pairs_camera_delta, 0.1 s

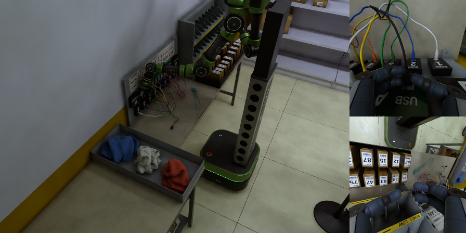R 408 -623 2382, -32 89 33, -21 27 -94, 22, tips 0 -20 130, 12 18 131, -12 19 130. L -206 -148 2120, -2 62 78, -63 60 -49, 8, tips 0 13 126, 12 -12 130, -12 -13 131. Base. Camera 1490, 1 -74 -67

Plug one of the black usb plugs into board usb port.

R: position x=-1 y=+0 z=+1 rotation rx=+0.0 ry=+0.1 rz=-0.1 grip=-1 thumb thumb_x=+0 thumb_y=+0 thumb_z=+0 index index_x=+0 index_y=+0 index_z=+0 middle middle_x=+0 middle_y=+0 middle_z=+0 | L: position x=-1 y=-1 z=+0 rotation rx=+0.0 ry=-0.3 rz=+0.2 grip=-8 thumb thumb_x=+0 thumb_y=-12 thumb_z=-7 index index_x=+0 index_y=+12 index_z=-7 middle middle_x=+0 middle_y=+13 middle_z=-7 | base forward=+0 left=+0 turn_left=+0.0
